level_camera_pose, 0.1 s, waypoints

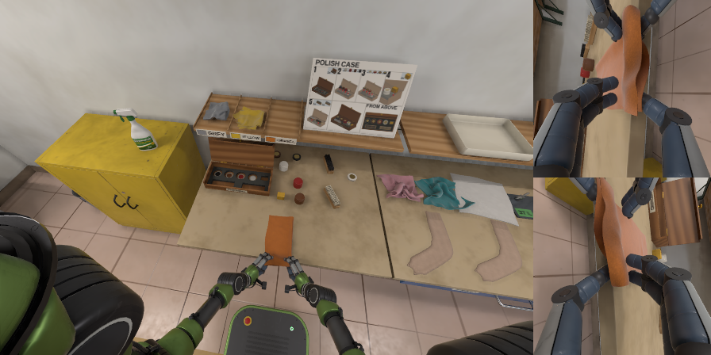R 97 992 262, -42 35 84, 6 -91 41, 13, tips 0 -17 147, 12 13 147, -12 13 147. L 9 992 274, 65 34 68, -6 91 -40, 10, tips 0 15 146, 12 -13 147, -12 -13 147. Base. Camera 1811, 0 80 60, 100 0 0
R524748315458535584506409541013t500500500i500500500m500500500 L502748319565534568494591460010t500500500i500500500m500500500 B500500500

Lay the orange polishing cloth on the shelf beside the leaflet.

R524748316458534584506409540001t500509499i500491500m500492500 L502748319564535568494591459000t500491500i500508500m500509500 B499499500
